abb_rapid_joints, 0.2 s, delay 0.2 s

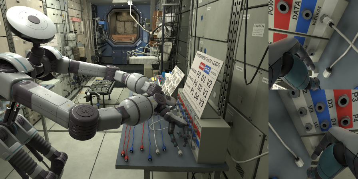R joints 100 25 -80 73 21 -85 36, 944 -196 65, 3 -64 -76, 100 4 0, 12, tips 21 36 153, 23 81 155, 8 55 93. L joints 101 30 -83 76 24 -84 38, 935 257 64, -1 64 -77, -100 -1 0, 11, tips 21 -36 153, 23 -81 155, 8 -54 93. Torso joints 424. Base. Camera 746 -1047 653, -5 95 -32, 100 5 -1
T_ROB_R: MoveAbsJ [99.6,24.6,-80.4,73.5,20.7,-84.8,35.7], vmax, fine, tool0;
T_ROB_R: g_MoveTo 11.6;
T_ROB_R: Set_thumb [21.1,35.7,153.0];
T_ROB_R: Set_index [23.2,80.8,155.1];
T_ROB_R: Set_middle [8.1,54.6,92.8];
T_ROB_L: MoveAbsJ [101.1,29.8,-83.3,75.6,23.6,-83.8,37.9], vmax, fine, tool0;
T_ROB_L: g_MoveTo 11.1;
T_ROB_L: Set_thumb [20.8,-35.9,153.3];
T_ROB_L: Set_index [23.0,-80.8,155.0];
T_ROB_L: Set_middle [8.5,-54.0,92.7];
Set_torso [423.6];
Set_base [0.0,0.0,0.0];

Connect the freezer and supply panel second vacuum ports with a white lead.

T_ROB_R: MoveAbsJ [97.3,23.1,-81.1,69.9,18.9,-82.2,37.2], vmax, fine, tool0;
T_ROB_R: g_MoveTo 18.4;
T_ROB_R: Set_thumb [21.0,30.8,153.0];
T_ROB_R: Set_index [22.2,84.7,155.1];
T_ROB_R: Set_middle [8.0,54.8,92.8];
T_ROB_L: MoveAbsJ [99.3,28.3,-84.8,72.5,22.2,-81.4,40.3], vmax, fine, tool0;
T_ROB_L: g_MoveTo 17.8;
T_ROB_L: Set_thumb [21.7,-31.0,153.3];
T_ROB_L: Set_index [23.0,-84.7,155.0];
T_ROB_L: Set_middle [8.9,-54.6,92.1];
Set_base [-0.1,0.0,0.0];
